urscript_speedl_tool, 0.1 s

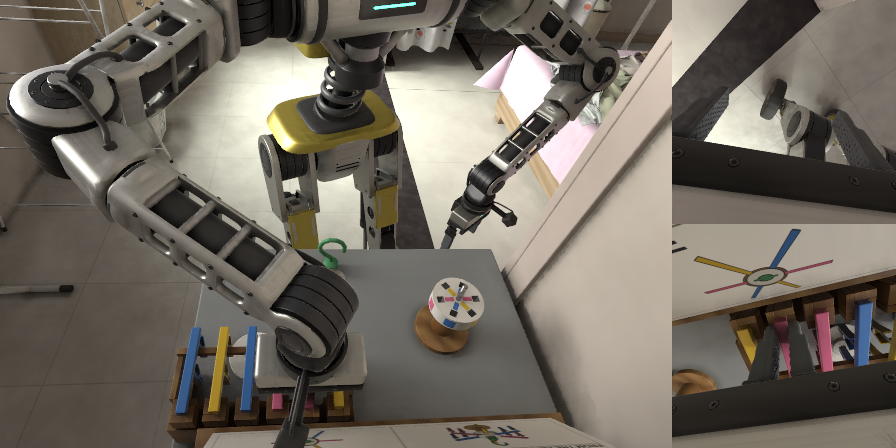R 4 508 168, 0 100 0, -100 0 -6, 11. L 376 763 652, 0 100 0, -76 0 -65, 110. Base. Camera 1405, 6 74 66, 100 -7 0

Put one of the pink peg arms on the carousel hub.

speedl(in_tool([-0.001, -0.001, -0.032, 0.00, 0.00, 0.00]), a=5) # right
rq_move(255) # right
speedl(in_tool([0.000, 0.000, 0.000, 0.00, 0.00, 0.00]), a=5) # left
rq_move(0) # left
set_base([0.000, 0.000, 0.00])
